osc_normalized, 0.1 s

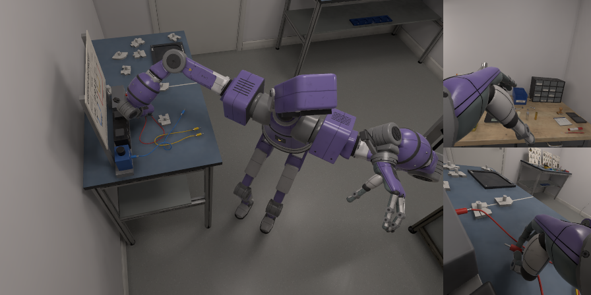R 213 -657 32, -6 -30 -95, -98 22 0, 0, tips 17 35 106, 19 57 107, 7 44 67, -10 42 58. L 416 342 454, 77 -17 -61, -50 -76 -41, 96, tips 15 12 123, 21 -106 124, 4 -106 125, -13 -107 122. Base. Camera 899 146 1172, -52 -27 -81, -51 86 4

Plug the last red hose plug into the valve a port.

[0.011, 0.024, 0.052, 0.000, -0.003, 0.102, 1.00, 0.000, 0.000, 0.000, 0.000, -0.006, -0.006, 0.000, 0.000, -0.006, 0.000, 0.000, 0.000, 0.000, 0.000, 0.000, 0.000, 0.000, 0.000, -1.00, 0.000, 0.000, 0.000, 0.000, 0.000, 0.000, 0.000, 0.000, 0.000, 0.000, 0.000, 0.000, 0.000, 0.000, 0.000]
